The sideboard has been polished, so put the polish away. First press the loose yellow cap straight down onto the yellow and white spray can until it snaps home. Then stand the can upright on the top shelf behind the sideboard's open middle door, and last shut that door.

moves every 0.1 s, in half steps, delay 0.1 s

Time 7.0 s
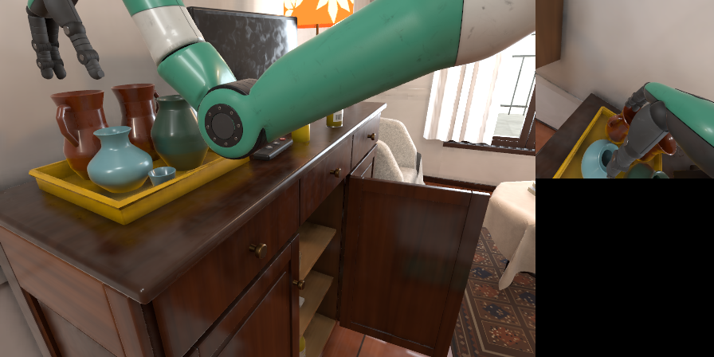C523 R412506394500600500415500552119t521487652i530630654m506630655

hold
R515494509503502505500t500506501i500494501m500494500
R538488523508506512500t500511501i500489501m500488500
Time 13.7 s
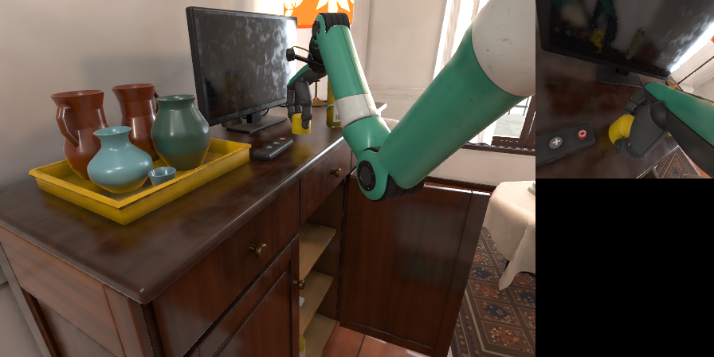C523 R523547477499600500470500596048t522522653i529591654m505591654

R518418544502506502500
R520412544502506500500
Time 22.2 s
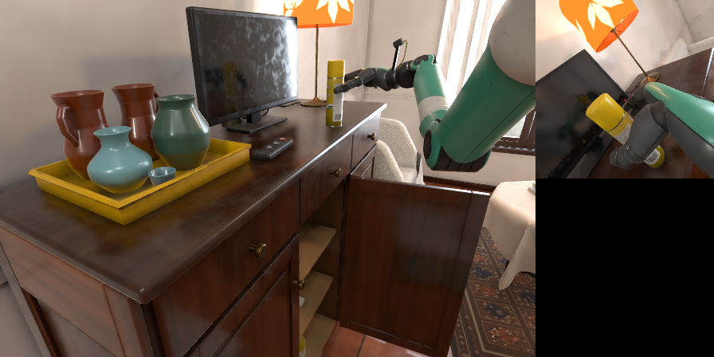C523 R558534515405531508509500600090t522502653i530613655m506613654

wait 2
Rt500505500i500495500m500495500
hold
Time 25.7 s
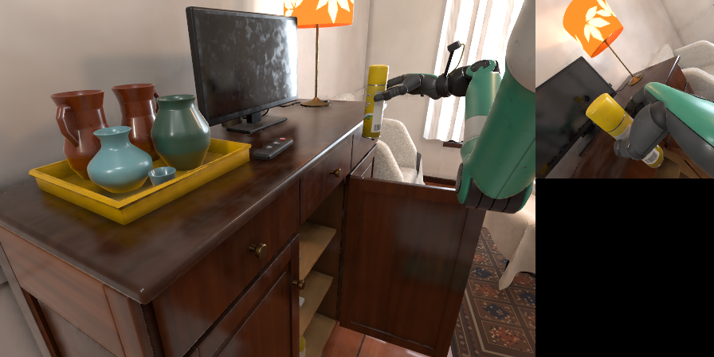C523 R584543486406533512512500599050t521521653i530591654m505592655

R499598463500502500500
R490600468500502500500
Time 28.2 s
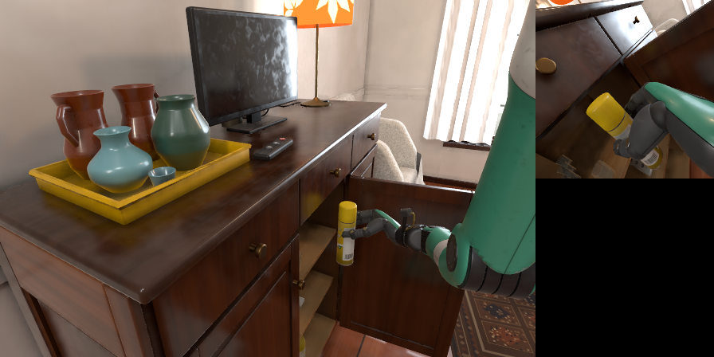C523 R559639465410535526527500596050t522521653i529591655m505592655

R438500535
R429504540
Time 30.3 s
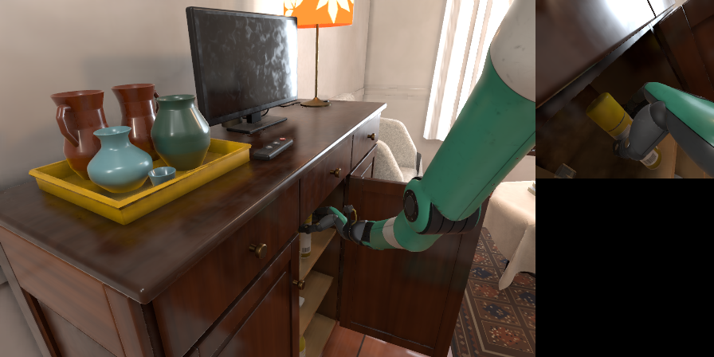C523 R528646484410535526528500596054t524518653i530592655m506593655

Rt500499500i500502500m500503500
Rt499496500i500507500m500507500
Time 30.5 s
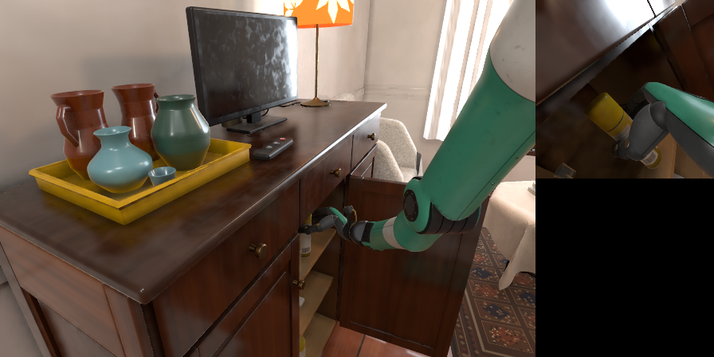C523 R528646483410535526528500596056t524517653i530593655m506594655

Rt498490500i500512500m500511500
Rt498485500i500516500m500515500
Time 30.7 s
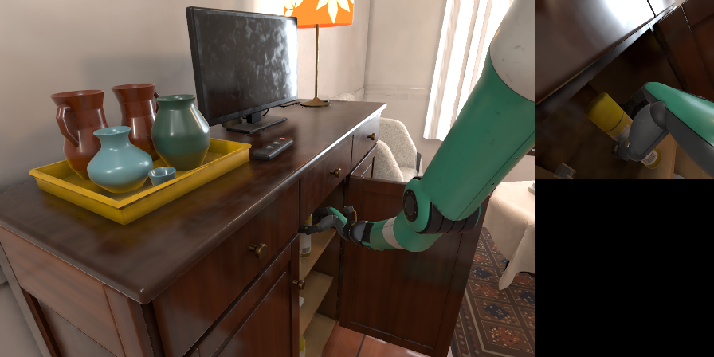C523 R528646483410535526528500596065t523514653i530599655m506600655

Rt499491500
hold
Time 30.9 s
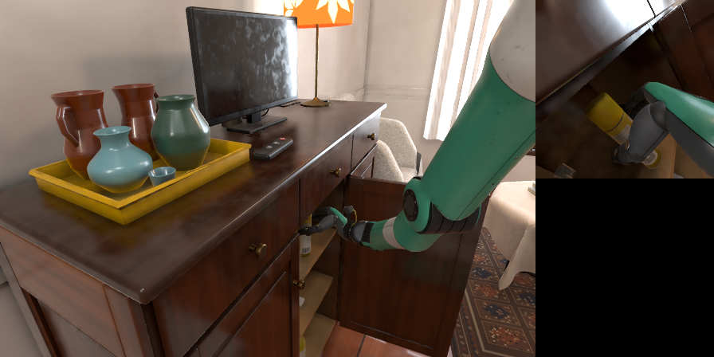C523 R528646483410535526528500596084t522504653i530609655m505609655

Rt500501500
R502500498
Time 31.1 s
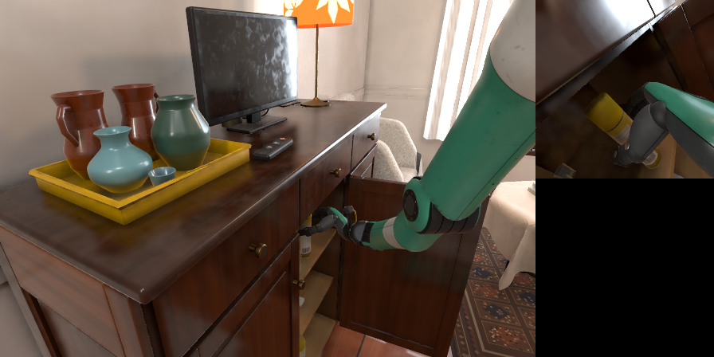C523 R528646483410535526528500596086t522505653i530611655m505611655

R513496494
R528494491
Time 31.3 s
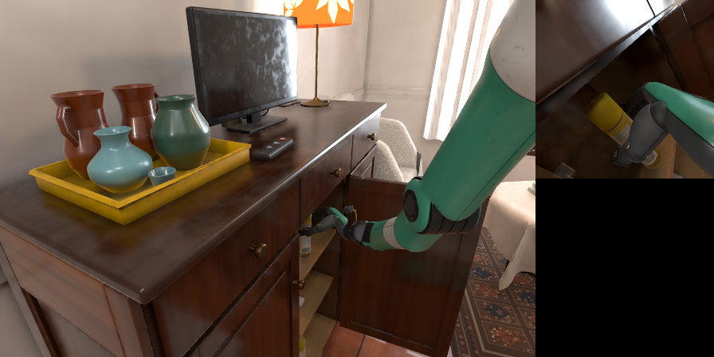C523 R530646483410536526528500596085t522505653i530611655m505611655

R543490486
R556488482
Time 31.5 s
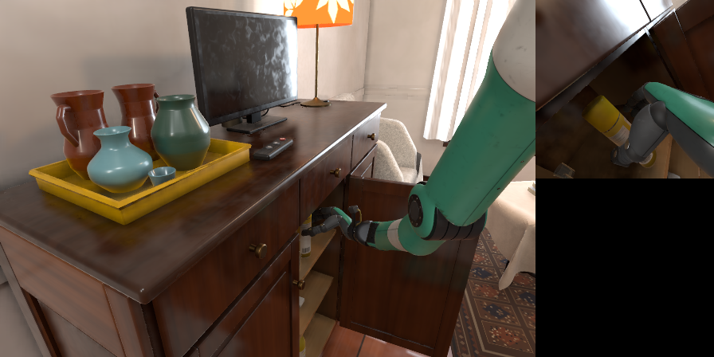C523 R534645482410536526528500596085t522505653i530611655m505611655

R567490478
R573492479
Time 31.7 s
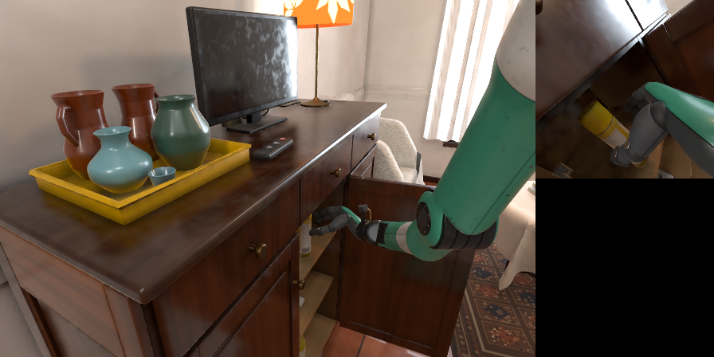C523 R542644479410536526528500596085t522505653i530611655m505611655

R570488483
R562488485
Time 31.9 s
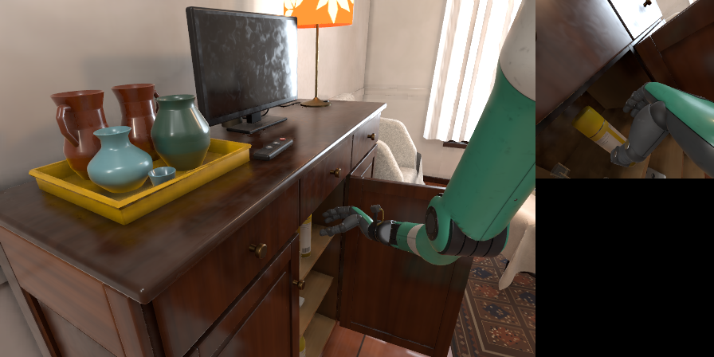C523 R550643477410536526528500596085t522505653i530611655m506611655

R536492491
hold
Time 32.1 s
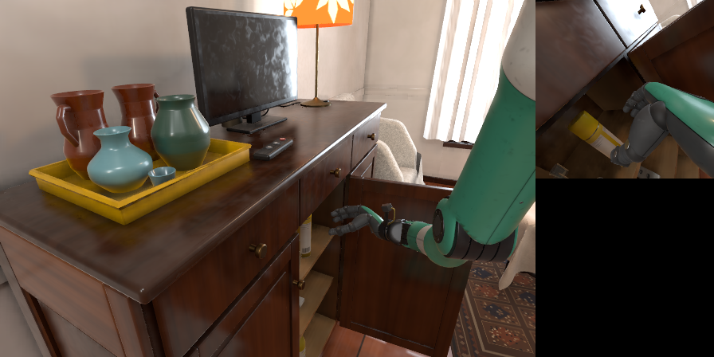C523 R555642476410536526528500596085t522505653i530611655m506611655

hold
R500498502
R504494501t500502500i500497500m500497500
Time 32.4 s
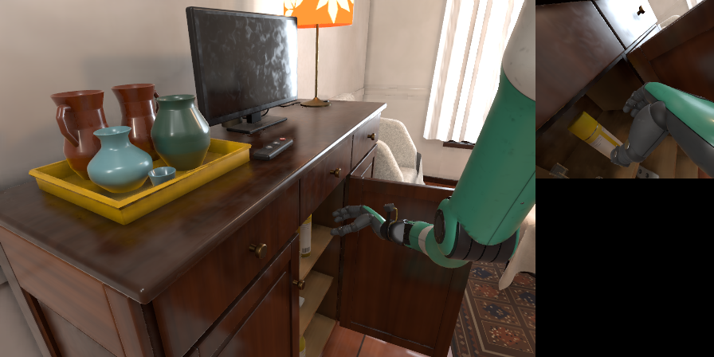C523 R555642476410536526528500596085t522505653i530611655m506611655

R524470502500502498500t500508500i500492500m500492500
R546444505499504496500t500511500i500488500m500488500
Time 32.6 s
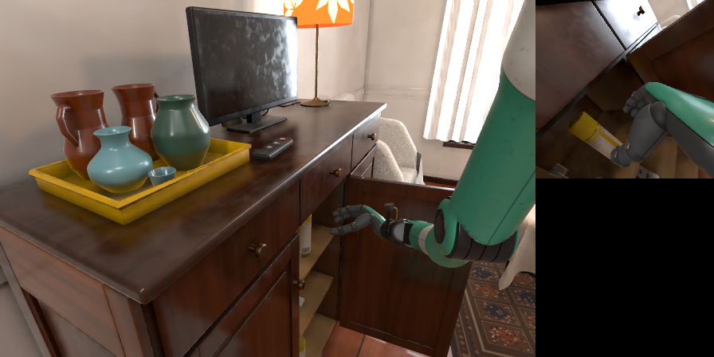C523 R556640476410536526528500596082t522506653i530609655m506609655

R560426503495504493500t500511500i500488500m500488500
R566418504494504491500t500510500i500488500m500488500
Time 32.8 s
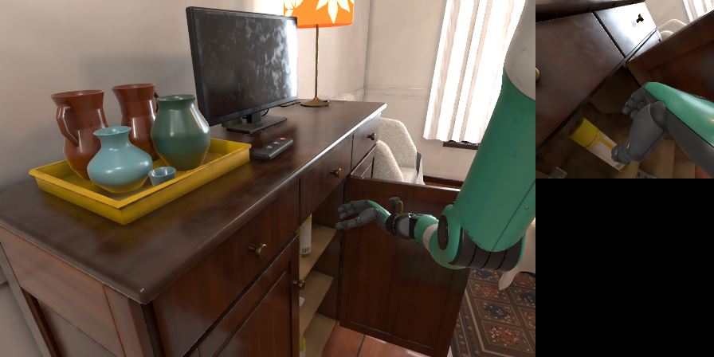C523 R562633477412538527529500596067t522514653i530601655m506601655

R569418511494504489500t500509500i500488500m500488500
R570424517492506488500t500509500i500488500m500487500
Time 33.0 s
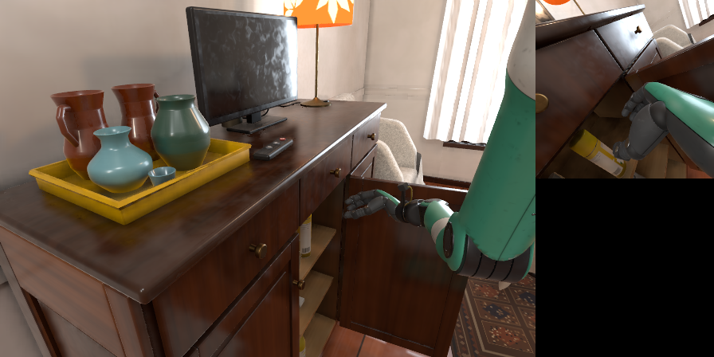C523 R570624477414542528531502595054t522520654i530594655m506594655

R575426524490506488500t500509500i500488500m500487500
R576430529488506486500t500510500i500488500m500487500
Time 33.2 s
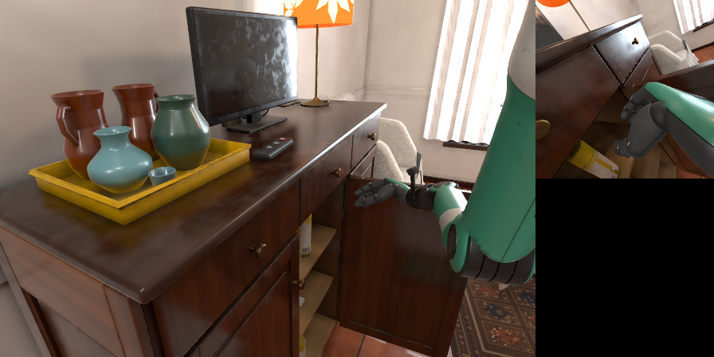C523 R578616479417547528534503594040t522525654i530586655m506586655

R581436536487506483500t500511500i500488500m500489500
R584444540485506481500t500511500i500494500m500494500
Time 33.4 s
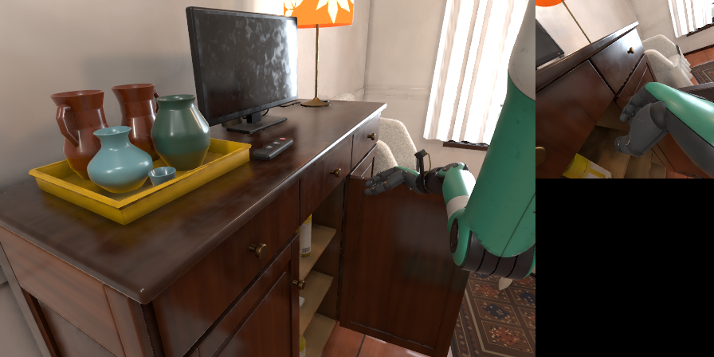C523 R587609483420553528537506593027t522531654i530578655m506577655

R587456547484508479500t500508500m500499500
R588468551482510478500t500506498i499494498m500496498
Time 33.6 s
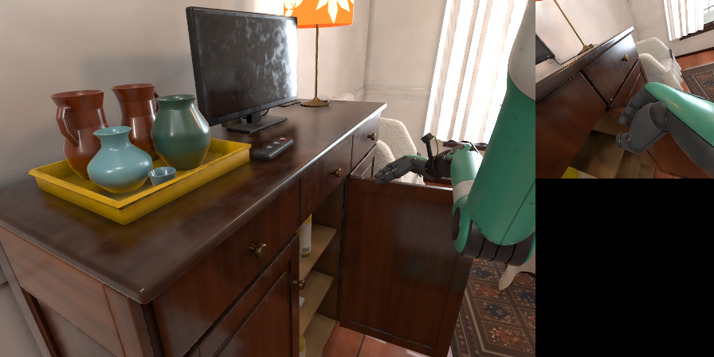C523 R597603488425561527540508591016t522538654i530574655m506574655

R590484553478510478500t499502500i500498500m500499500
R590498553476510477500t500502500i500499500m500499500
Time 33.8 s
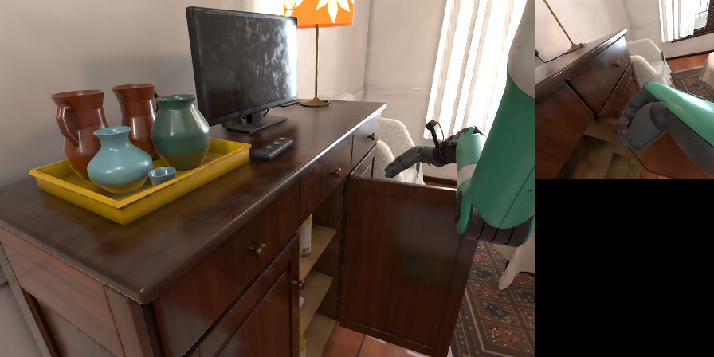C523 R607601493431568525544512589010t522541653i530571654m506572654

R588514549476512477500t500509498i500496499m500498499
R588532541474514477500t500502500i500501500m501500500
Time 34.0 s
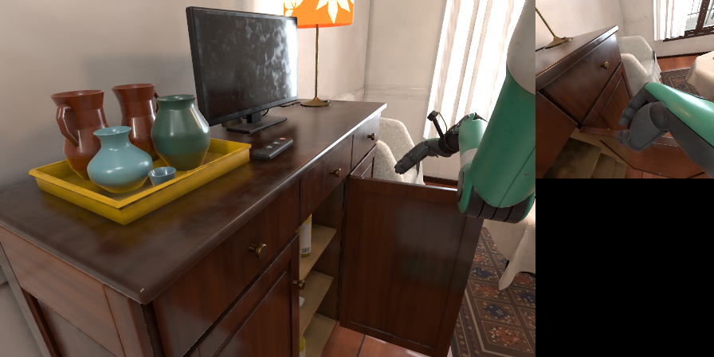C523 R617601499438576520548517586009t522542653i530571654m506572655

R582550528474514475500m500501500
R575564514474514475500
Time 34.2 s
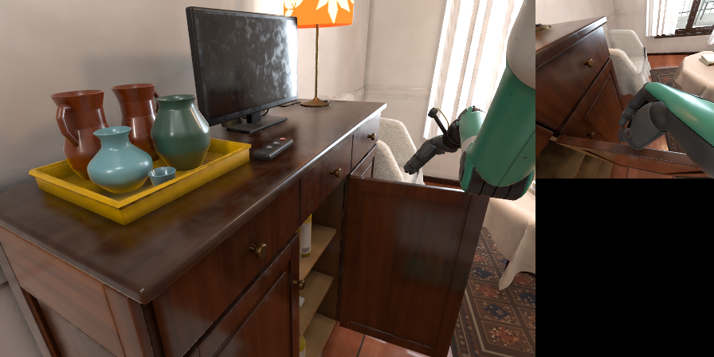C523 R628606503445582515554521581005t522545652i530570654m506571654

R561570499478514478500
R545566486482514478500
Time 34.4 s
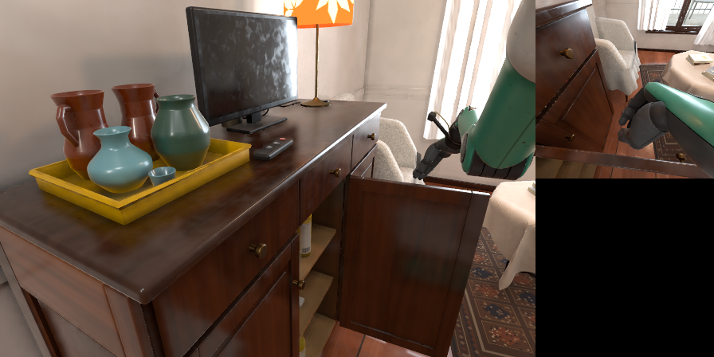C523 R636614504453588509560524576008t521544653i530572654m506573654

R521550473487510483500
R500532465492504490500
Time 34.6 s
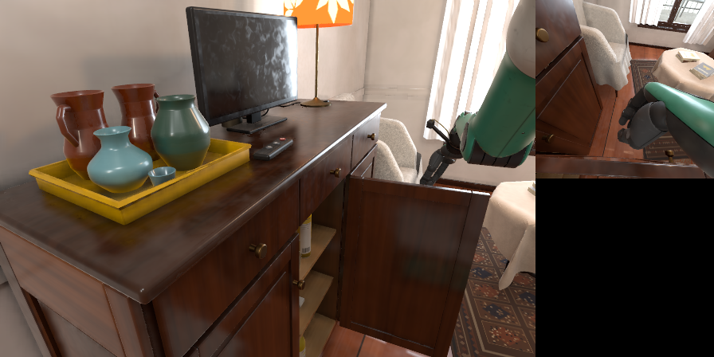C523 R641620502459591505565525572008t521543653i530572654m506573654

R487518459
R478508457500494502500
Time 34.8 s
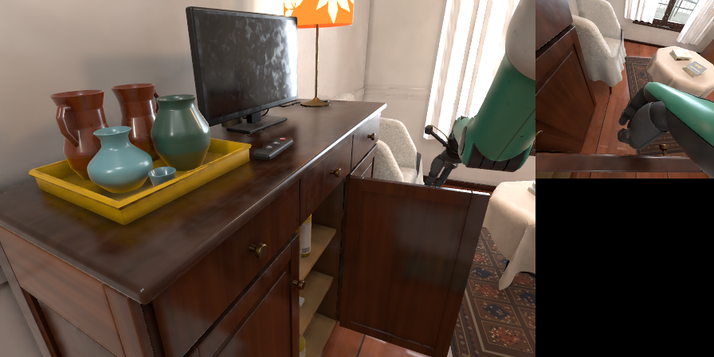C523 R641623497461592504566525570008t521543653i530572654m506573654

R467504449501488506500
R458504439500484508500
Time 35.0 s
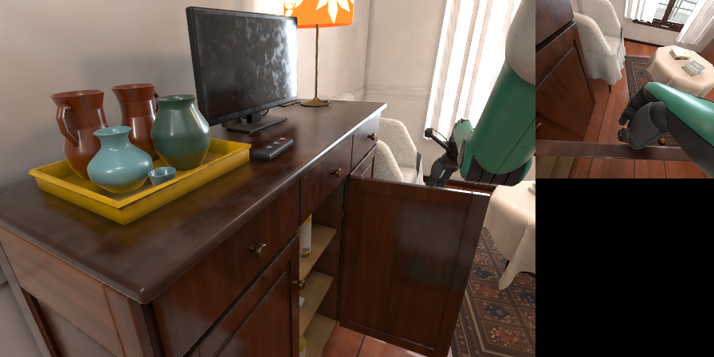C523 R638623492460592503564526572008t522544653i530572654m506573654

R446502431502482513500
R436500427501480514500
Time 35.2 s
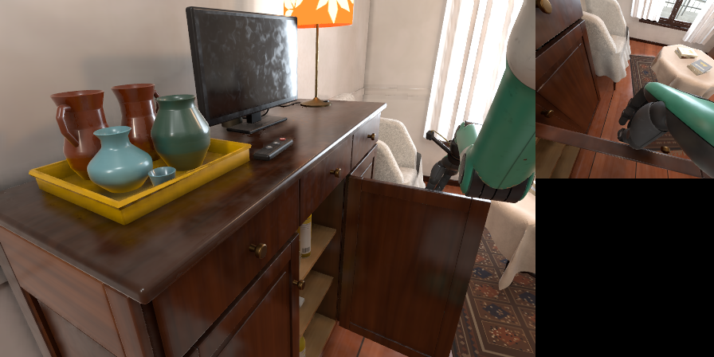C523 R633623485457590501559527576008t522544653i530572654m506573654

R429500426501480514500
R424500427502482513500
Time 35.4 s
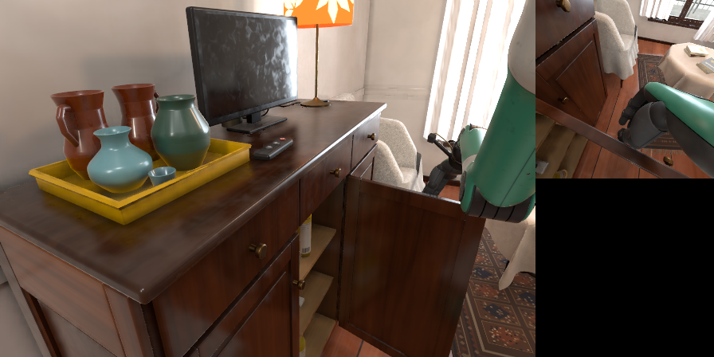C523 R625623477453588499552529580008t522544653i530572654m506573654

R417500432502482513500
R414500439501482514500
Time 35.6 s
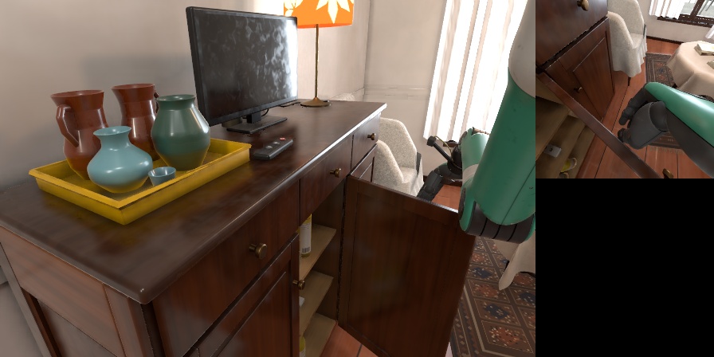C523 R617623469450587497546530584008t522544653i530572654m506573654

R407502444504484513500
R400502447504488511500
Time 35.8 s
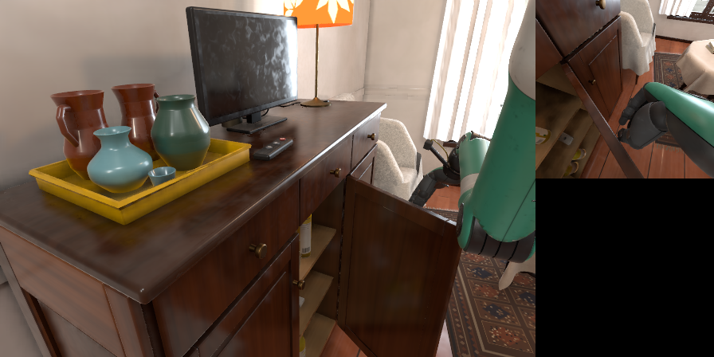C523 R607623462447585494539530587008t522544653i530572654m506573654

R397504454502490511500
R399504463504490511500
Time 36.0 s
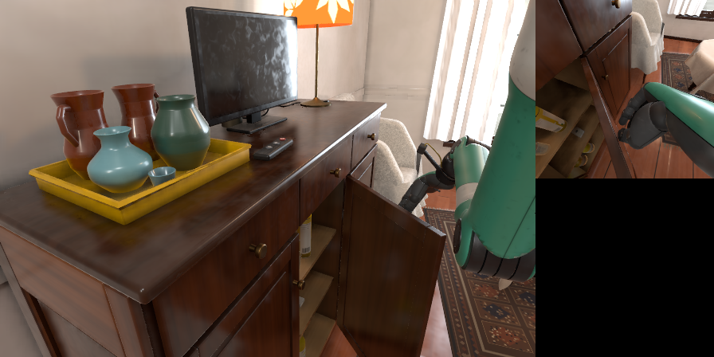C523 R596623456445583494535530589008t521544653i530572654m506573654

R400502471504492511500
R398500479504496509500
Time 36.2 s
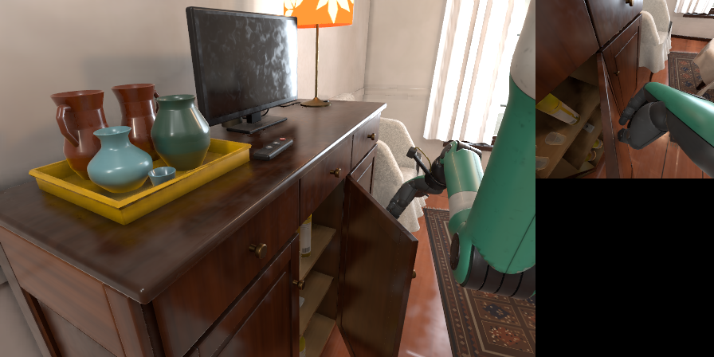C523 R584623452442581493531529590008t521544653i530572654m506573654

R395500486504498509500
R392498490505498507500
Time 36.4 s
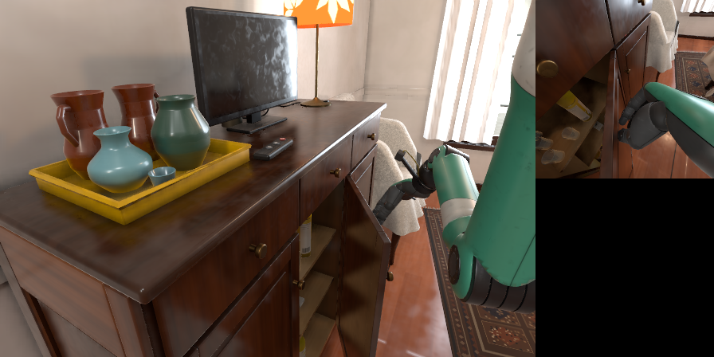C523 R573623450440580494529529591008t521544653i530573654m506573654

R396494499505500507500
R405492509505502507500
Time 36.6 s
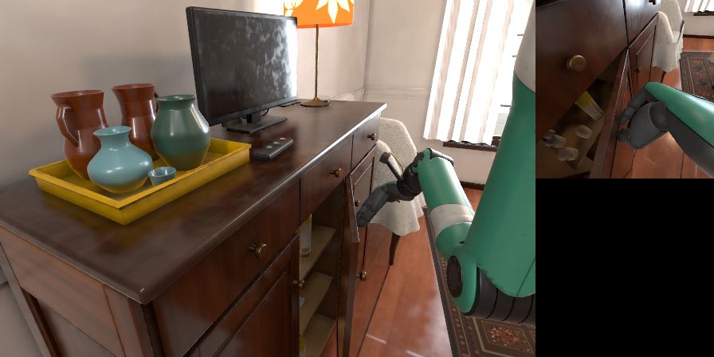C523 R561623449439579495528528592009t521543653i530573655m506573654

R421496512503502505500
R437498513504502503500
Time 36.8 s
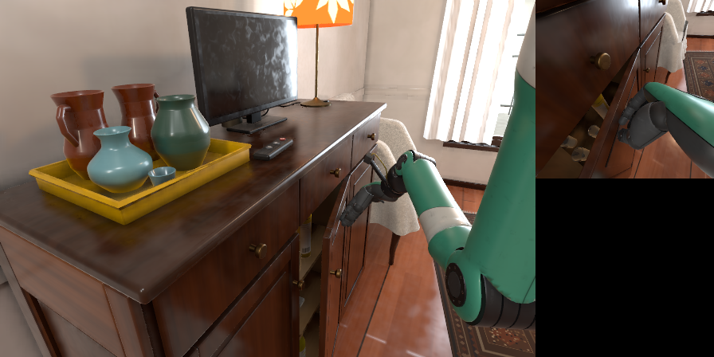C523 R550622451437578497528527592009t521543653i530573655m506573654

R455500512504502503500
R471500511
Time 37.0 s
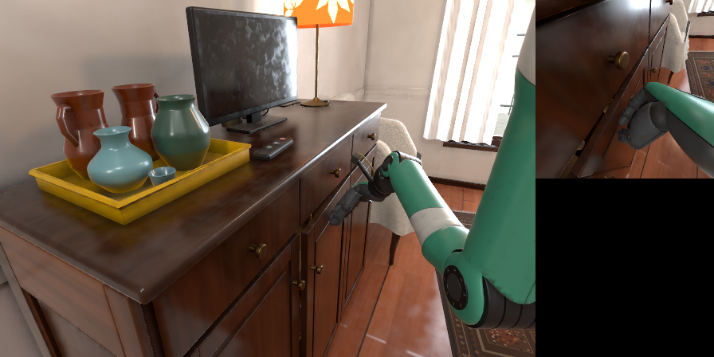C523 R544622452437578498529526592009t521543653i530573655m506573654

R486500508
R493498503
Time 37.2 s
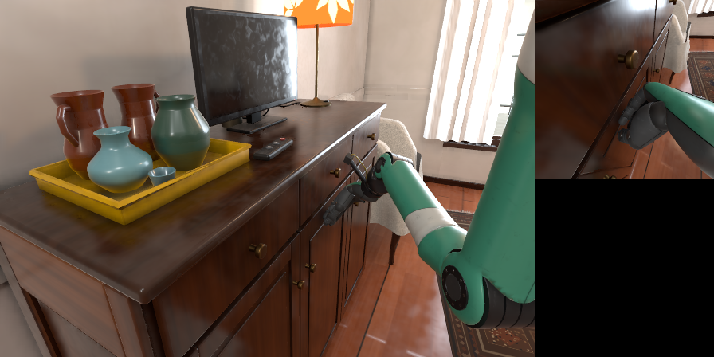C523 R542622453437578498529526592008t521543653i529571654m506573654

hold
hold
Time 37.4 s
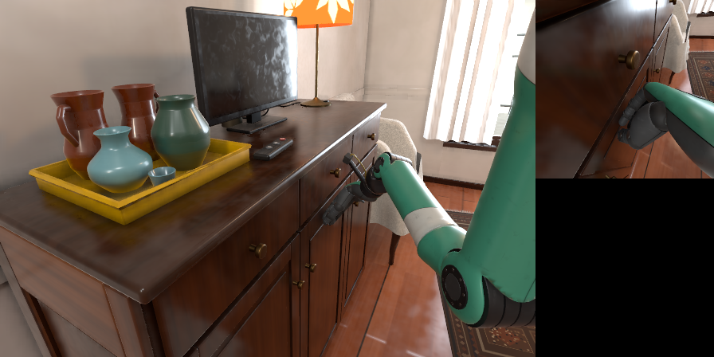C523 R542622453437577499530526592008t521543653i529571654m506573654

R515496486t500497500i501505501m500503500
R538496472t500491500i501512501m500509500
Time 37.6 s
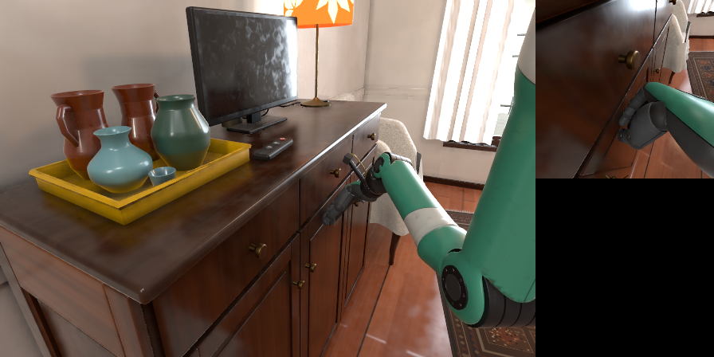C523 R543622452437577499530526592010t521543653i530573654m506573654

R557500466t500486500i500515500m500514500
R563502467t500483500i500516500m500515500
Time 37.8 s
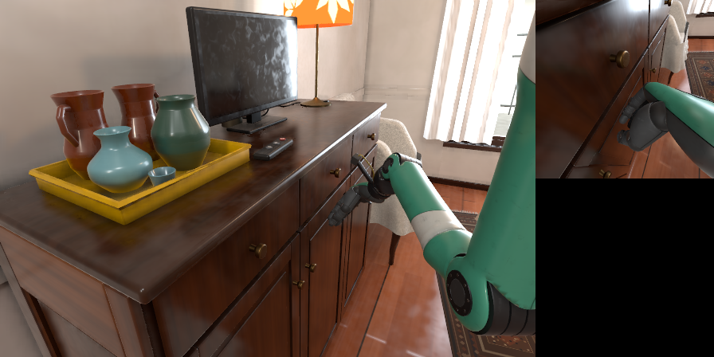C523 R549622448436577499529526592025t521536653i530582655m506581654

R552500471t500482500i500516500m500516500
R537500476m500512500
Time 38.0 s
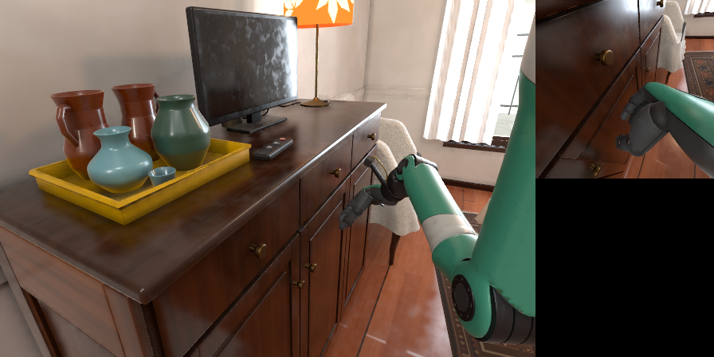C523 R556622445436577499529526592046t521525653i530592655m505591654

R519500487
R505500495
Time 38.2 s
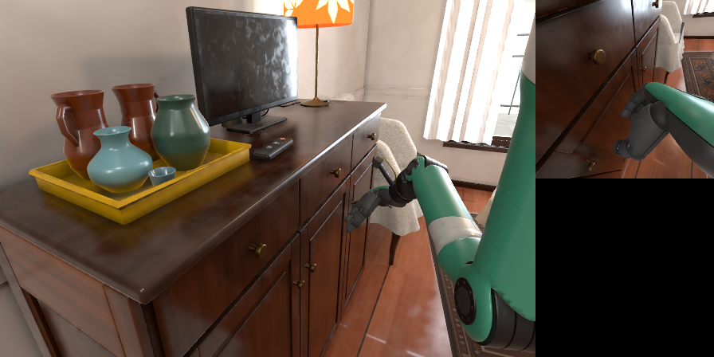C523 R558622443436577499529526592058t521518653i530598655m505598654

hold
hold
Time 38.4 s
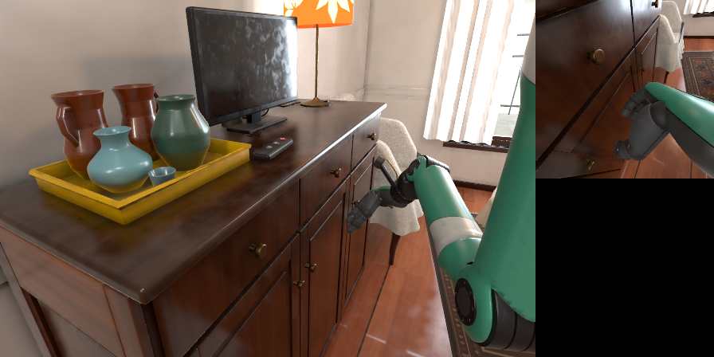C523 R558622443436577499529526592060t521518653i530598655m505598654

hold
hold
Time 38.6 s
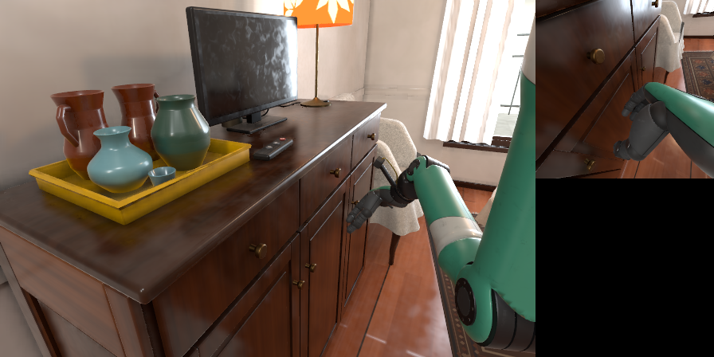C523 R558622443436577499529526592060t521518653i530598655m505598654

hold
hold
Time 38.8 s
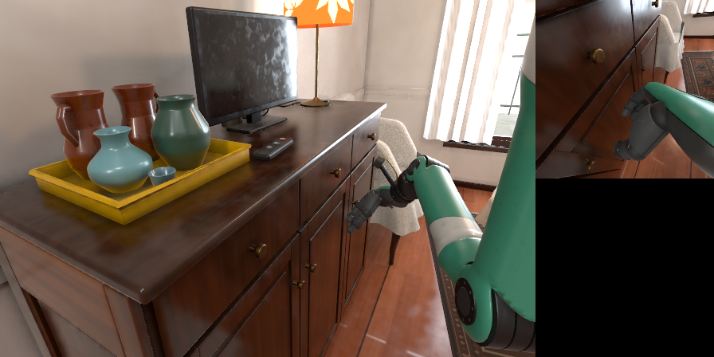C523 R558622443436577499529526592060t521518653i530598655m505598654

hold
hold
